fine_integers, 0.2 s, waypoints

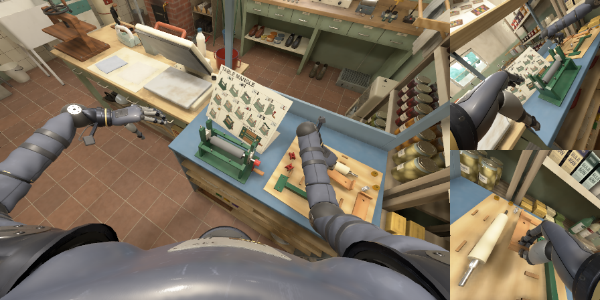R 468 -413 90, 2 -20 -98, -61 -78 15, 3, tips 15 38 124, 24 56 126, 6 56 125, -10 40 61, -21 39 55. L 499 309 251, 18 -40 -90, -38 82 -44, 96, tips 15 12 123, 21 -106 124, 4 -106 125, -13 -107 122, -28 -104 102. Base. Camera 118 4 747, 52 3 -85, 6 -100 0
46771,-41282,9048,27961,-9425,1221,312,1472,3775,12404,2352,5553,12600,600,5622,12486,-955,3995,6053,-2051,3914,5489,49901,30867,25126,-6368,29068,-6732,9600,1504,1198,12309,2109,-10566,12424,402,-10620,12530,-1253,-10690,12154,-2813,-10437,10222,0,0,0

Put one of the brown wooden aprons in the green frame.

45596,-38346,12048,28990,-6005,1830,0,1697,5569,11709,2107,4460,12188,547,4764,12031,-951,4090,5667,-2100,4023,5162,49804,30902,25082,-6367,29068,-6730,9600,1500,1195,12310,2112,-10563,12425,402,-10616,12531,-1257,-10692,12153,-2816,-10435,10224,2,-7,7
